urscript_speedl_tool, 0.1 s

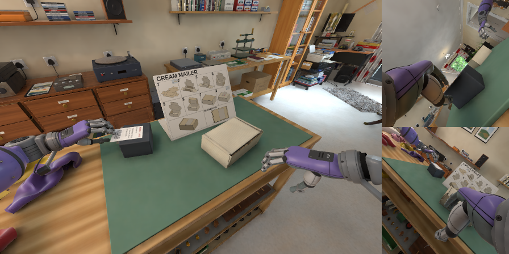R 245 358 229, -18 97 16, -72 -24 65, 69, tips 15 5 124, 21 89 126, 4 89 125, -12 89 121. L -316 369 416, 58 59 56, -64 76 -13, 31, tips 15 -24 125, 21 -70 126, 4 -70 125, -13 -70 122. Base. Head 0 38. Camera 1293, 0 62 79, 100 0 0

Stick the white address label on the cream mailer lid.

speedl(in_tool([0.000, 0.000, 0.000, 0.00, 0.00, 0.00]), a=5) # right
rq_move(74) # right
set_thumb([0.000, 0.000, 0.000]) # right
set_index([0.000, 0.000, 0.000]) # right
set_middle([0.000, 0.000, 0.000]) # right
set_ring([0.000, 0.000, 0.000]) # right
speedl(in_tool([0.011, -0.029, 0.044, 0.00, 0.00, 0.00]), a=5) # left
rq_move(174) # left
set_thumb([0.000, 0.000, 0.000]) # left
set_index([0.000, 0.000, 0.000]) # left
set_middle([0.000, 0.000, 0.000]) # left
set_ring([0.000, 0.000, 0.000]) # left
set_base([0.000, 0.000, 0.00])
set_head([0.00, 0.00])
